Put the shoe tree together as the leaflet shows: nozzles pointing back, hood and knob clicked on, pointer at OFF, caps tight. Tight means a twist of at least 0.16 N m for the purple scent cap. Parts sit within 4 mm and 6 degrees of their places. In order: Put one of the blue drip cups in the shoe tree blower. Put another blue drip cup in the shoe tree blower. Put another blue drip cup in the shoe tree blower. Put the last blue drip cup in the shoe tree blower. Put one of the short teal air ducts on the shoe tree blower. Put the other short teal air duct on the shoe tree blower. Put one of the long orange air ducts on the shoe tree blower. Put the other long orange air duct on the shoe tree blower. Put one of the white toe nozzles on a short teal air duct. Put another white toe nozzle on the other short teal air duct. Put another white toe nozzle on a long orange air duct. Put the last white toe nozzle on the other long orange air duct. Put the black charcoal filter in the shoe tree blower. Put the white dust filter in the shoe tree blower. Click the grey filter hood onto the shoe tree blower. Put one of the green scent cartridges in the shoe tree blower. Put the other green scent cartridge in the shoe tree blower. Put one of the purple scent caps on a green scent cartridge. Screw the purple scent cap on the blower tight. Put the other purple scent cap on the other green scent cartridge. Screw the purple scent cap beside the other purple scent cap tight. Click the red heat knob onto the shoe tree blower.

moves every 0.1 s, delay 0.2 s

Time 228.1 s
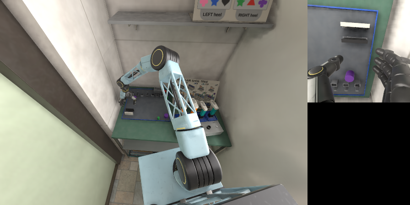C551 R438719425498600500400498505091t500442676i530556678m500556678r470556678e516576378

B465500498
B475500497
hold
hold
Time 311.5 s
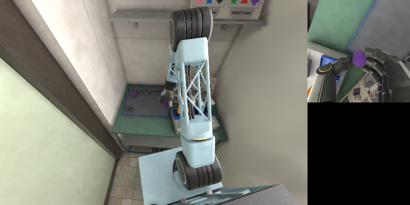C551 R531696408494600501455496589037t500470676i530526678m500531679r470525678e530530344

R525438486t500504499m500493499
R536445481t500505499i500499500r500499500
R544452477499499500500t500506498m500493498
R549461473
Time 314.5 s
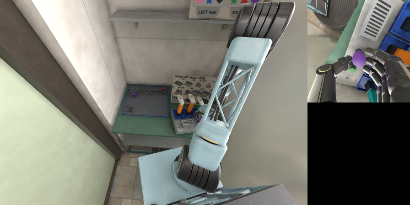C551 R603706368495600500454497589036t500470676i530525678m500530679r470525678e574530340

R499502500
hold
hold
hold
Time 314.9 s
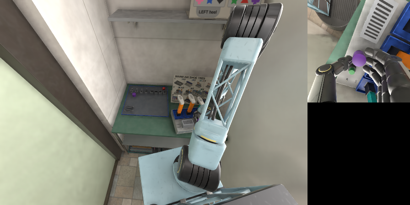C551 R602707368497600498454500589036t500470676i530525678m500530679r470525678e571531342

R500500499
R501501499
R500503499
R500505500
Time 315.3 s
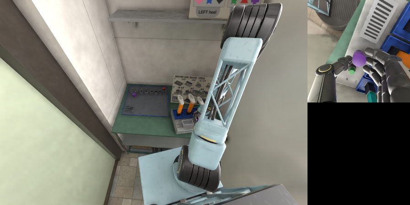C551 R602707368497600498454501589036t500470676i530525678m500530679r470525678e571531342

R499506499
R500505500
R499502499
Rt500504499m500494499
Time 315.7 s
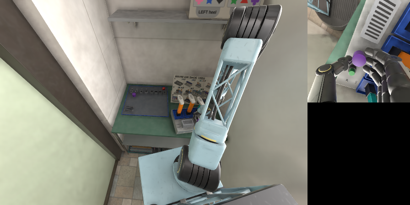C551 R602709368497600498453501589036t500470676i530525678m500529678r470525678e573532343

Rt500505499
hold
R500501499499510500500
R500502499499532500500
R499502499500552500500
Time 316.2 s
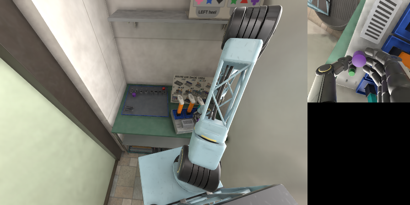C551 R602709368497600498454500589036t500470676i530525678m500529678r470525678e572532343

R500501499500561500500e482504511
R500501500500563500500
R500501501500563500500t500503500m500494499
R500501501500562500500m500495499
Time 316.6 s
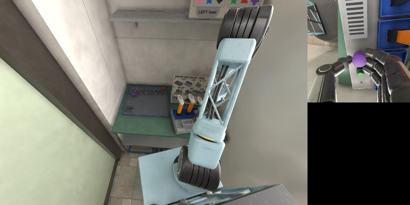C551 R602710368496600500522501598035t500471676i530525678m500529678r470525678e566533347

R500501501500560500500e476507513
R500501501500557500500t500504499i500501500r500501500
R500501501500554500500
R500501500500552500500t500504499m500497499
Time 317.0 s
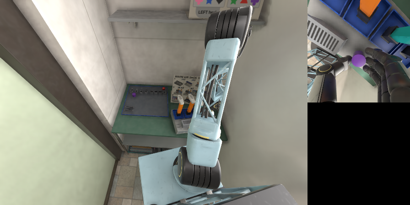C551 R602710368497600503588501548036t500469676i530525678m500528678r470525678e557536352

R500501501500550500500e474510512
R500501501500548499500
R501500501500547499500t500505499i500499500m500496500
R501500501500546500500r500499500
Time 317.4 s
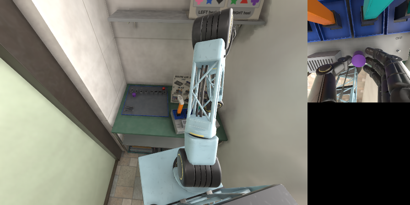C551 R602710368499600504598501479036t500469676i530526678m500528678r470525678e548539356

R501500500500545500500m500496499
R501500501500544500500e476512511
R501500500500544500500
R501500501500543500500i500501500m500497499r500501500
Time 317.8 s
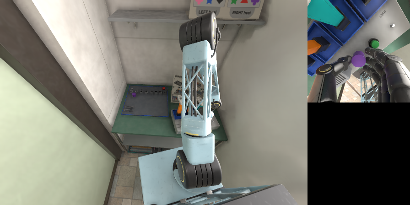C551 R602710368502600503566501425036t500469677i530525678m500528678r470525678e539543359

R501500500500543500500t500504499
R501500500500543500500e478515510
R501501500500543499500
R501501500499537499500
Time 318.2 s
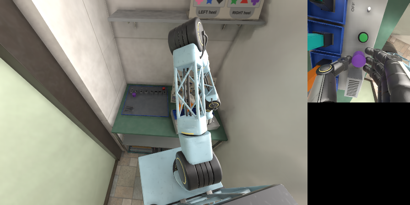C551 R602710368503600502512501401036t500469677i530526678m500528678r470525678e531548363

R501500500500521500500
R501500500500507500500t500505499
hold
hold
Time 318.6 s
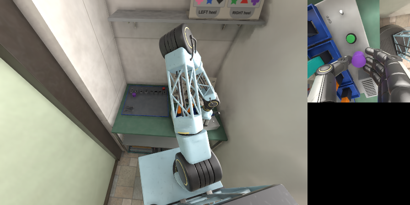C551 R602710368504600500471501404036t500470676i530526678m500529678r470526678e526551365

Rt500503499
Rt500501500m500499500
R500498499500500499500t500499500m500501500
R500497499500497499500i500501500r500501500
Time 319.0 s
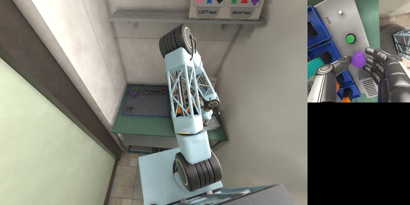C551 R602710368504600500471501404036t500470676i530526678m500529678r470526678e526551365

R500495499500483500500t500499500i500502500m500501500r500502500
R500494499500467500500t500499500i500502500m500501500r500502500
R500494499500458500500t500498500i500503500m500503500r500503500e517482488
R499496499500457500500t500494499i500506500m500506500r500506500e518484489
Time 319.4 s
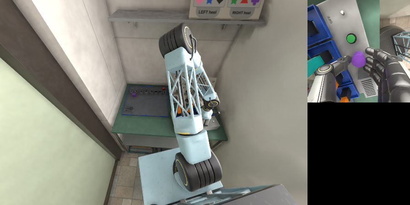C551 R602709368505600500479501402039t500468677i530527678m500530678r470526678e526550364

R499498500500457500500t500494499i500507500m500506500r500507500e520485489
R500498500500457500500m500503500r500506500
R501499500500457501500t500499499
R500500500500456501500t500501500
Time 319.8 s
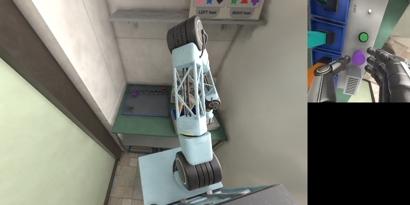C551 R602708368504600503544501410050t500462676i530534678m500536678r470533678e536542358

R501500500500456500500e524490491
R501499500500455500500
R500500500500454500500
R501500500500452500500e525492489
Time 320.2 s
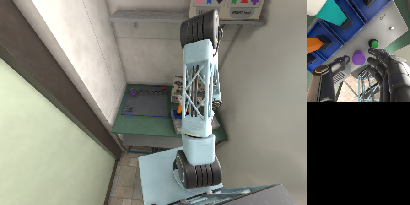C551 R602708368502600504588500453051t500462676i530535678m500536678r470535678e545537355

R501500499500450501500
R500500499500448501500
R500500500500446501500e523494491
R501500500500445500500
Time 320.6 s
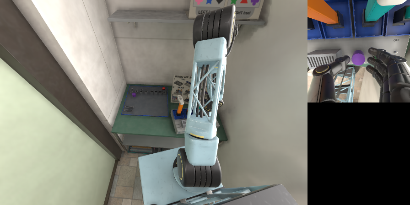C551 R602708368498600504598501520050t500462676i530535678m500536678r470535678e556534350

R500500501500444500500
R500499500500444500500
R501499500500443501500e517497491
R500500500500443501500
